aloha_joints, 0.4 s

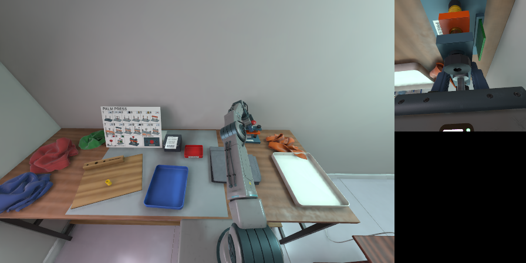R joints -3 76 -44 37 9 68 81, 757 -251 911, -3 -57 -82, 100 -6 0, 36. Torso joints 535. Base. Head 0 42. Camera 7 150 1554, 74 0 -67, 0 -100 0
[-0.044, 1.332, -0.776, 0.652, 0.153, 1.181, 1.421, 0.32, 0.535, 0.000, 0.000, 0.000, 0.002, 0.734]

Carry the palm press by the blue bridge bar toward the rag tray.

[-0.047, 1.321, -0.777, 0.660, 0.152, 1.182, 1.417, 0.23, 0.535, 0.000, 0.000, 0.000, 0.003, 0.734]
